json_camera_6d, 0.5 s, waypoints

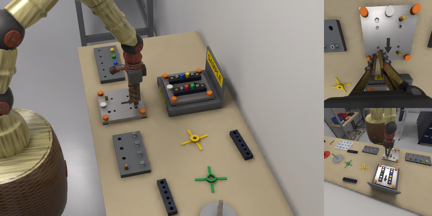R -108 -36 1810, 0 72 70, -23 -68 70, 9. Base. Camera 1298, 0 -72 -69
{"arm": {"position": [-0.108, -0.036, 1.810], "rotation": [-0.972, 0.165, -0.166, -0.234, -0.676, 0.699], "gripper": 0.009}, "base": [0.000, 0.000, 0.000]}

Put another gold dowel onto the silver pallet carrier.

{"arm": {"position": [-0.108, -0.029, 1.817], "rotation": [-0.973, 0.158, -0.167, -0.230, -0.675, 0.701], "gripper": 0.000}, "base": [0.000, 0.000, 0.000]}
